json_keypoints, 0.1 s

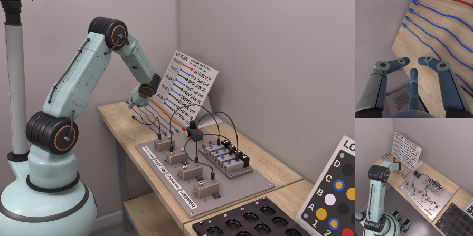R 463 367 79, 7 76 -65, -9 -64 -76, 22, tips 0 -19 146, 16 9 147, -17 10 147. Camera -279 -1015 755, 53 73 -44, 81 -59 -2
{"arm": {"points": [454.6, 276.4, 156.8, 464.8, 380.8, 94.9, 461.1, 353.8, 62.9], "thumb": [0.0, -19.1, 146.4], "index": [16.4, 9.4, 146.8], "middle": [-16.5, 9.6, 146.6]}}

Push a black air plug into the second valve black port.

{"arm": {"points": [457.1, 278.5, 149.6, 464.4, 384.1, 89.2, 462.4, 357.0, 56.5], "thumb": [0.0, -19.4, 147.2], "index": [16.6, 9.7, 146.9], "middle": [-16.8, 9.9, 146.7]}}
